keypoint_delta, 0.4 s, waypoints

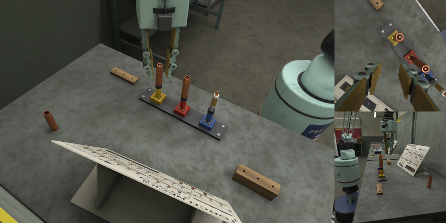R 6 469 564, 2 100 0, 99 -2 17, 43. Base. Camera 699, 5 76 65, 100 -6 0

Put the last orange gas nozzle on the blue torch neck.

R340542463502500497491502503 B500500500
